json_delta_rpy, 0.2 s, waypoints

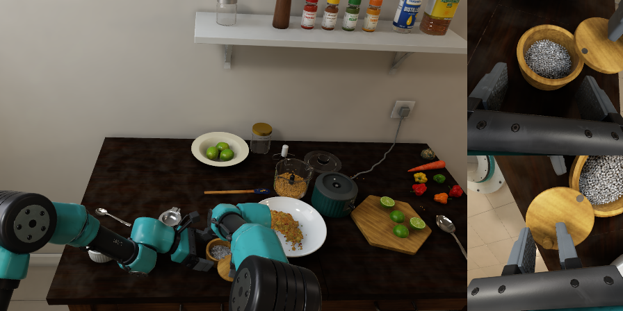R 651 -126 69, -7 13 -99, 98 19 -4, 30. L 705 -17 32, 36 -78 -52, -91 -42 0, 91. Camera 20 -235 949, 77 17 -61, 27 -96 6

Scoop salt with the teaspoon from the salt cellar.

{"right": {"position": {"x": 2.1, "y": 5.2, "z": 15.0}, "rotation": {"roll": 0.5, "pitch": 0.2, "yaw": 0.0}}, "left": {"position": {"x": -13.5, "y": 23.7, "z": 18.9}, "rotation": {"roll": -0.5, "pitch": -0.2, "yaw": 0.0}}}
